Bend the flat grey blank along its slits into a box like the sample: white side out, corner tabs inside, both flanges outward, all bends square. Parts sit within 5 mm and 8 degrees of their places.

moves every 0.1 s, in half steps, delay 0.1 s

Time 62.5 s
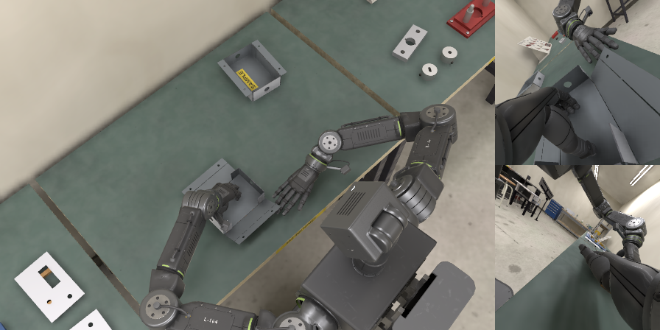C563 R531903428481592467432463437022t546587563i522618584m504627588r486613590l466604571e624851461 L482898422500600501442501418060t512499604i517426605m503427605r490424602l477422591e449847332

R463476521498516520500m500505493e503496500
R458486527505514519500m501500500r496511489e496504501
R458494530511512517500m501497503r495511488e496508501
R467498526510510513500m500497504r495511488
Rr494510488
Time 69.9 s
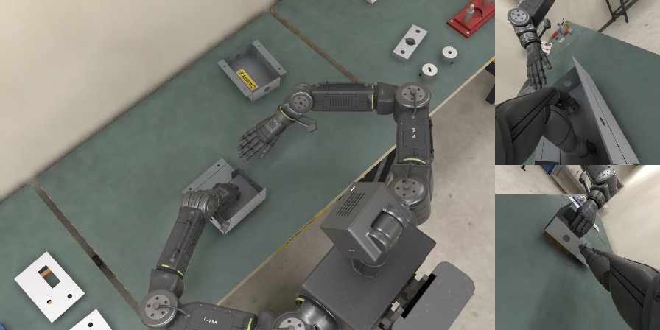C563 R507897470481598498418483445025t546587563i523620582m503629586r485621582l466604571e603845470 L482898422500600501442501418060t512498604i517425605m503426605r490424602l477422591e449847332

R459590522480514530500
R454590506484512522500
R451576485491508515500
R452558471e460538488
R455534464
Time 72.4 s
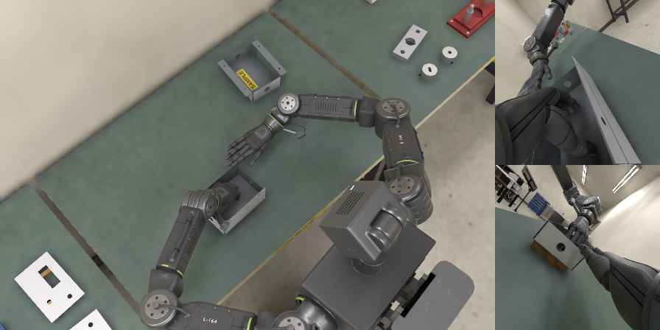C563 R497900460466589470433454441026t546587563i517624577m504629586r485621582l466604571e593855468 L482898422500600501442501418060t513499604i517426605m503427605r490424602l477422591e449847332

Ri511501499
R495490496500496500500i512500500
R485476504497498500500i514499501
R477456500490500497500i512499500
R472438486481502495500i512500499
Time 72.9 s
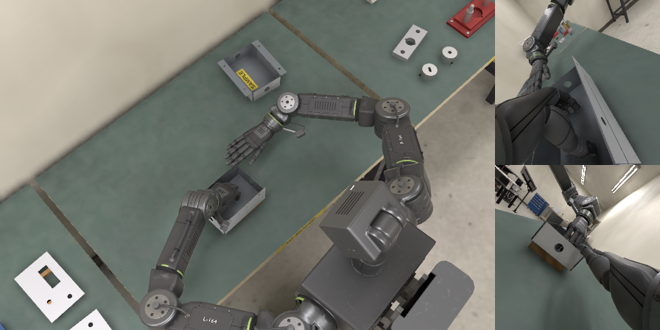C563 R496898461467589468433454442026t546587563i524622579m504629586r485621582l466604571e592855468 L482898422500600501442501418060t513499604i517426605m503427605r490424602l477422591e449847332

R468426472474506492500i507499500
R467424467470508490500i496500500
R472436471475506491500i494499502
R484460482484504495500i493499501
R491482492i495499501
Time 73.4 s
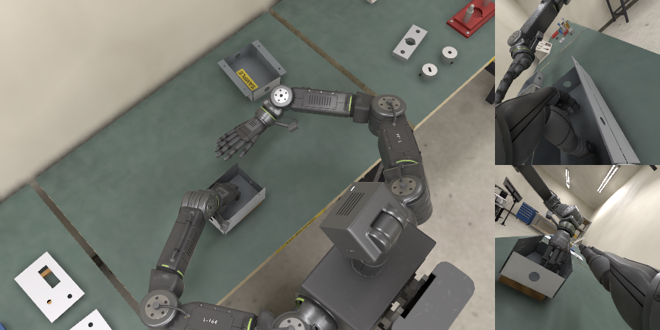C563 R490884455470584455428449453025t546587563i527621580m504629586r485621582l466604571e588852469 L482898422500600501442501418060t512499604i517426605m503427605r490424602l477422591e449847332

hold
hold
hold
hold
Rt501499500i499493506m500497503
Rt504497501i498475514m500482512r501491507l501498502
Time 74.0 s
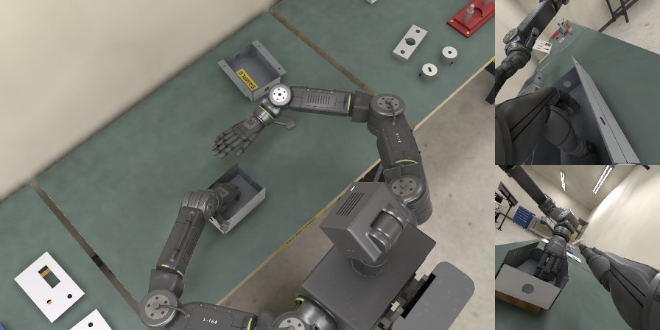C563 R489882454470583453427448455023t546587563i522618583m504628587r485621582l466604571e588852469 L482898422500600501442501418060t512499604i517426605m503427605r490424602l477422591e449847332

Rt505497502i497459510m500460514r502471514l503484510
Rt506495503i498460501m500452504r503455509l505467510
Rt505496502i499473494m500463495r503458498l506462502
Ri500488495r501476494l504473495
Rt502498501l502487495
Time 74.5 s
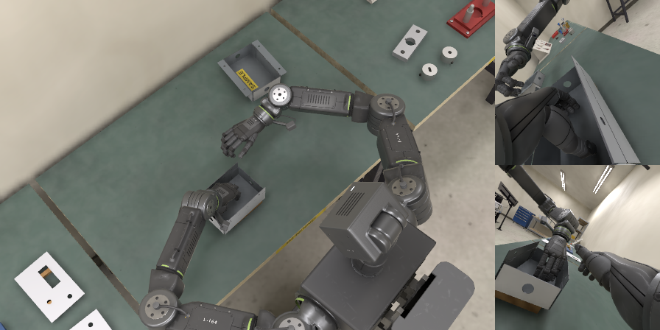C563 R489883454470583453427448455000t554582566i519568589m504572594r489569591l473562579e588852469 L482898422500600501442501418060t512499604i517426605m503427605r490424602l477422591e449847332

Rm500498499r500496498
R495504496t500499501l500498499e496498501
R476520486493498501500e476510496
R458540472486496501500e453526488
R457556470483496501500e450542481
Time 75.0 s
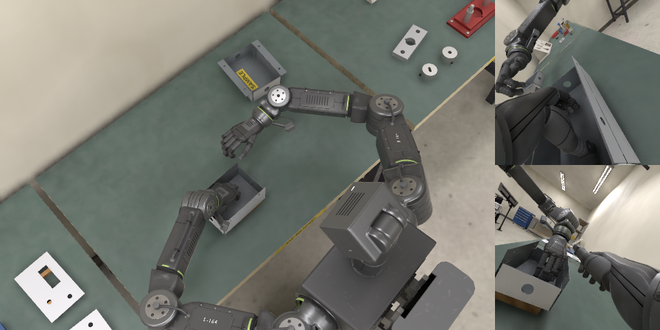C563 R487885452470581450428446456000t554580567i520567588m504571593r489565589l474557576e585854468 L482898422500600501442501418060t512499604i517426605m503427605r490424602l477422591e449847332

R470566475486498501500e463552475
R489568483e483552475
R503566488493500498500
R507550489486500488500
R508530491476500478500
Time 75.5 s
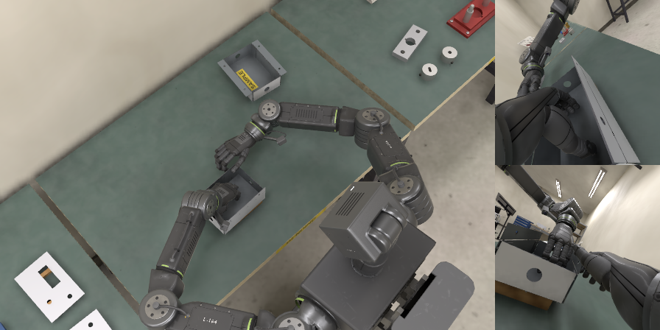C563 R484898448472577443428444460000t554580567i520567588m504571593r489565589l474557576e580863464 L482898422500600501442501418060t512499604i517426605m503426605r490424602l477422591e449847332

R507514489468500472500e483518488
R508508491464500467500
R509506488461500467500
R510504490461498467500
R507504489461498467500
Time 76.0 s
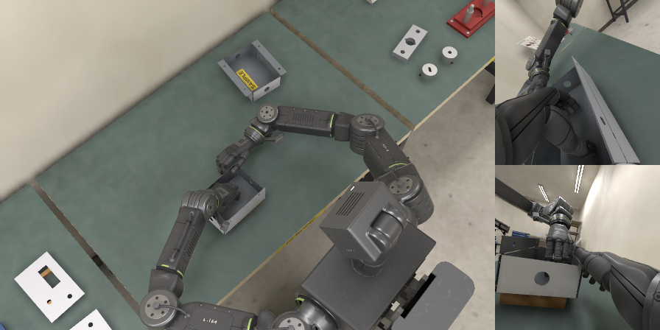C563 R486899446487565425416452473000t557578567i518569588m504571593r489565589l474557576e577866462 L482898422500600501442501418060t513499604i517426605m503426605r490424602l477422591e449846332

R507504489461498467500
R505502491461498467500t497503500
R505502491460496465500t494504499i501497501
R503500490460496465500t492506498i502495502
R503500490461496467500t489509497
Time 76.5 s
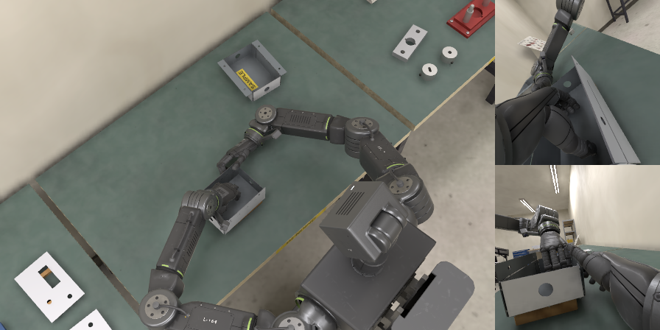C563 R488899444499544410407467485000t563573569i517572587m504571593r489565589l474557576e573867460 L482898422500600501442501418060t513499604i517426605m503427605r490424602l477422591e449846332

R501500492473496475500i503493502
R501500492t488510497i503492502
Rt487511496i503491503
Rt485511496i503490503
Rt483512496i504489502
